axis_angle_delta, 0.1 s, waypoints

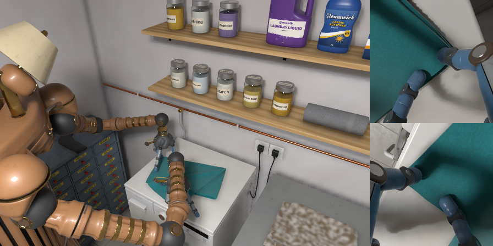R 561 128 872, 0 0 -100, 86 51 -1, 43, tips 0 -32 178, 146 0 158, 0 31 178, -144 0 159. L 537 490 883, 0 0 -100, -86 50 0, 30, tips 0 25 179, 146 0 157, 0 -25 179, -146 0 157. Camera 445 -861 2014, 14 83 -55, 98 -19 -3

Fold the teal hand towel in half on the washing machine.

right position: 0.0 0.0 -0.4; rotation: 0.79 -0.54 0.31 0.7; gripper: 4.4; thumb: 0.0 0.0 0.0; index: 0.0 0.0 0.0; middle: 0.0 0.0 0.1; ring: -0.2 0.0 -0.1
left position: 0.0 0.0 -0.2; rotation: -0.28 -0.55 -0.79 0.5; gripper: 3.1; middle: 0.0 -0.1 0.0; ring: 0.1 0.0 0.0
